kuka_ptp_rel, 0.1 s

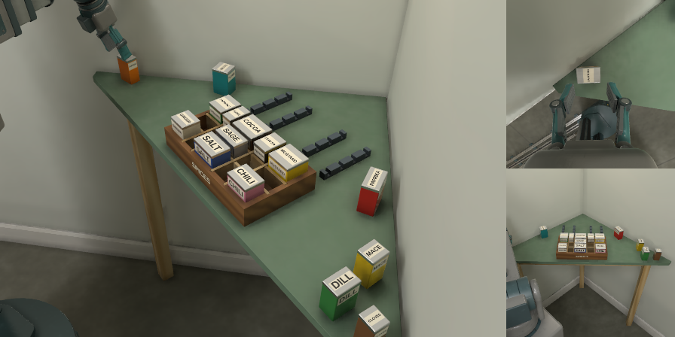R joints -68 92 28 32 -4 -75 13, 281 538 101, 17 24 -96, 82 -57 0, 55. Torso joints 630. Camera 782 -543 711, -11 74 -66, 99 14 0

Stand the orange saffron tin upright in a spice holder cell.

PTP_REL {A1 -0.01, A2 -0.23, A3 1.1, A4 1.1, A5 -0.01, A6 0.22, A7 0.03}
